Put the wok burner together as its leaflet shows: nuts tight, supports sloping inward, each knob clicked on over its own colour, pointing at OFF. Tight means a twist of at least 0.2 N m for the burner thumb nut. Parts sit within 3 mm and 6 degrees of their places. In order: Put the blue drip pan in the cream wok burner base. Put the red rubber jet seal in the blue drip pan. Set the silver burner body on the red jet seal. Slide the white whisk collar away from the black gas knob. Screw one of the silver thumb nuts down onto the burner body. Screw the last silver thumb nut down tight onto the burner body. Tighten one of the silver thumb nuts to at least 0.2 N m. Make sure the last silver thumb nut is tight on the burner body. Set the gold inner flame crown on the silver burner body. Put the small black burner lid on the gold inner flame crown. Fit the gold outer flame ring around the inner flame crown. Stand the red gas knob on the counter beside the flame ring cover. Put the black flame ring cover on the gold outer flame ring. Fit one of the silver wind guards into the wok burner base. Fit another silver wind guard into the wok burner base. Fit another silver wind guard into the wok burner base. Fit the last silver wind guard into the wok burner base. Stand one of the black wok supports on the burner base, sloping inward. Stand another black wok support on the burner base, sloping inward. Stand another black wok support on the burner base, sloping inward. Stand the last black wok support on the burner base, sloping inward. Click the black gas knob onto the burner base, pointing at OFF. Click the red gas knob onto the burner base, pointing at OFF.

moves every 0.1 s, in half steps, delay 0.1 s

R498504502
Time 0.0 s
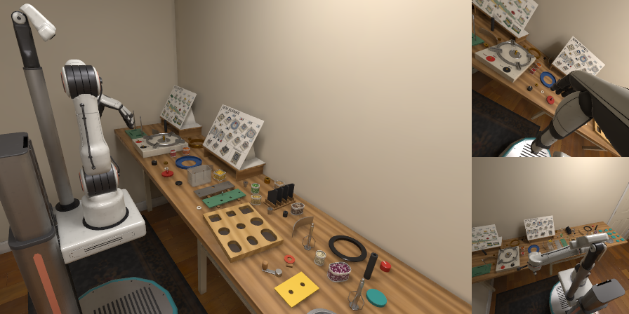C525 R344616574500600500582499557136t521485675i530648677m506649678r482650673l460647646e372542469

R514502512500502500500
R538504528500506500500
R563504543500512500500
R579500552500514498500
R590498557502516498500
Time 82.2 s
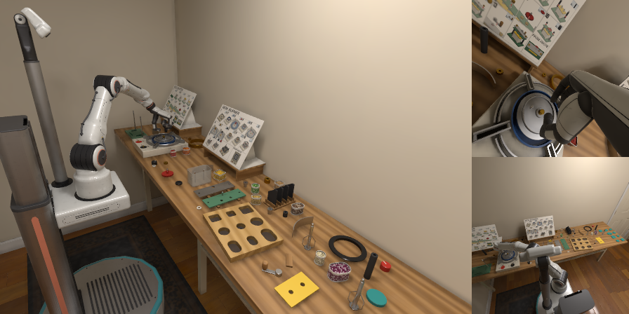C525 R377658689501600498584501555017t524540654i524594656m509561604r486557593l470555584e346565569

R504490410500514500500t500500501i500500501m500500501r500500501l500500501
R505500393502516500500t500500501i500500501
R506502391500516498500
R508504391498516498500
R507504393498516498500
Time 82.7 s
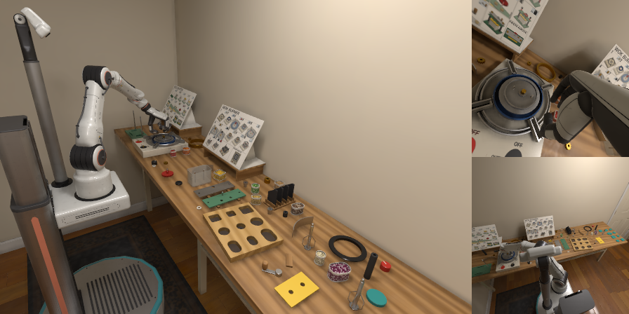C525 R378656664501600500590499544017t524540655i524594657m509561605r486557594l470555585e345553552

R506504391498516500500
R506502391498516500500
R506504389498516498500
R504506389498516498500
R504510391498516500500
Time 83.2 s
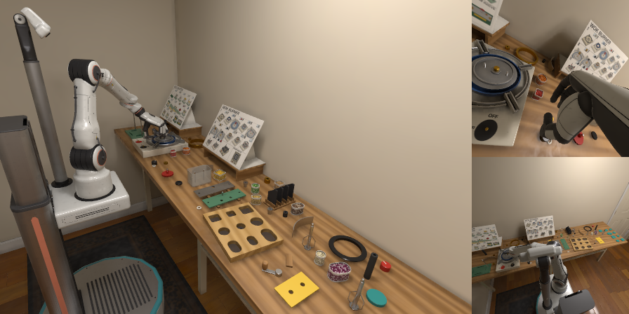C525 R380656635502600501595498530017t524540655i524594657m509561605r486557594l470555585e344545530

R505520397498516500500
R504544414498514498500
R502570435498510498500
R501590459498506500500
R499604482
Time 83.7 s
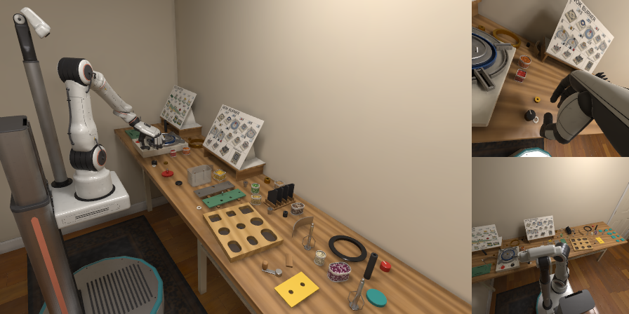C525 R380666612502600501598497519017t524540655i524594657m509561605r486557594l470555585e343542516

R501590494
R501566496
R501538496
hold
R500500500
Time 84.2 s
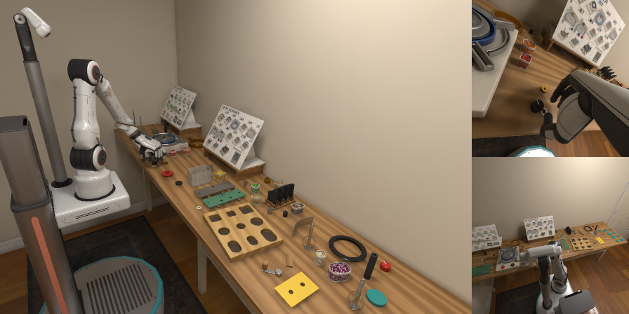C525 R380683611502600500598498518017t524540655i524594657m509561605r486557594l470555585e344544529

hold
hold
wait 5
R502502500
hold
hold
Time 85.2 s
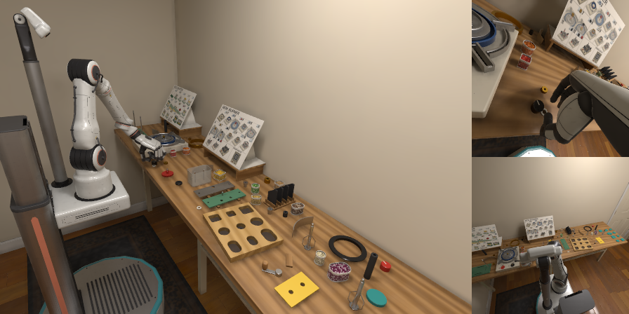C525 R380683612502600500598498518017t524540655i524594657m509561605r486557594l470555585e344544529

hold
R503522495
R506538491
R504542491
R503532493
R501520496
